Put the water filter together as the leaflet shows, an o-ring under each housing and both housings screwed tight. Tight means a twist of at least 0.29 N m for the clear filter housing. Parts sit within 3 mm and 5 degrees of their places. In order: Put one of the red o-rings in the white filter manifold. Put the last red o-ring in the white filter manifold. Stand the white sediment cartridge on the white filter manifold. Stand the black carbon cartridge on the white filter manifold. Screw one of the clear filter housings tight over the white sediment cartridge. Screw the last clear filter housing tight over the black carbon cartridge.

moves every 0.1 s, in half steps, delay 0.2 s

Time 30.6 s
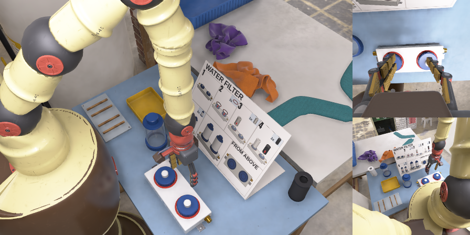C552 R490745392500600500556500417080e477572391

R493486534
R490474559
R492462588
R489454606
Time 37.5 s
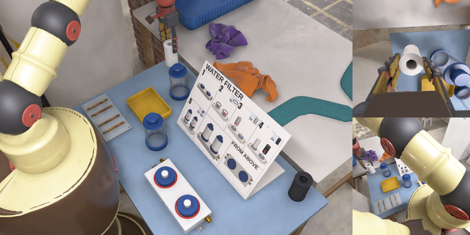C552 R477739543500600500556500417055e441600472

hold
hold
hold
hold
R497494496
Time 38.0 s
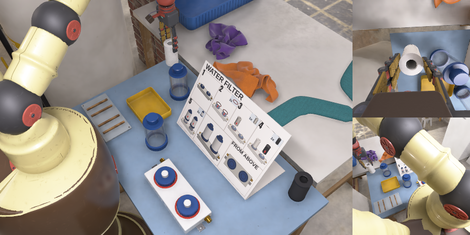C552 R477739543500600500556500417055e441600472

hold
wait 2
R498476488
R498454478
R497424466
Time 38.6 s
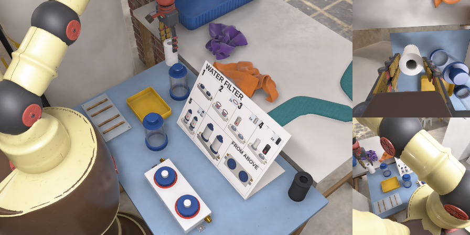C552 R477739543500600500556500417055e441599472

R497408456
R496394450
R497394444
R495410427
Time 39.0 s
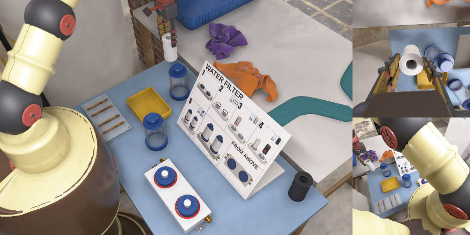C552 R477719534500600501556501417055e438583463

R495432407498500500500
R493460389
R492480381
R493494377
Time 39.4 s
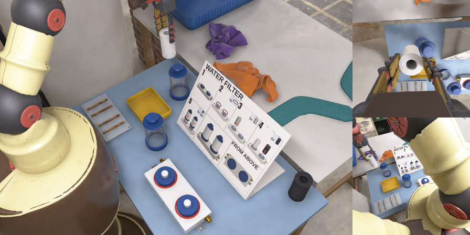C552 R476708518501600501556501417055e435567450

R493496379
R493498379
R491496379
R491496379
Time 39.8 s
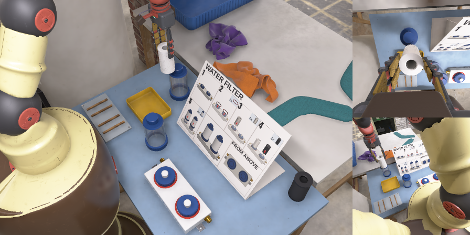C552 R475708494500600501556501417055e435558438

R491496379
R491496377
R493496379
R493496379
